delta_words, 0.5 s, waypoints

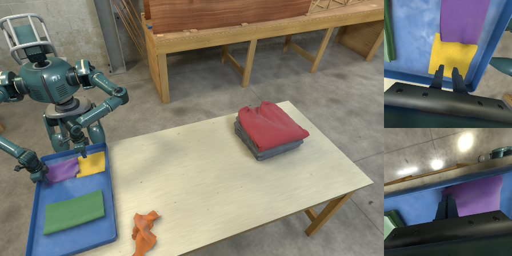R -806 1108 709, 0 100 2, -33 -2 94, 2. L -604 1018 826, -5 100 -2, -32 0 95, 21. Base. Camera 1938, 0 70 71, 100 0 0

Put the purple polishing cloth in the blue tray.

R right 1 down 4 near 4 tipnear 6 tipright 1 open 18 L right 0 open 1 B500500500
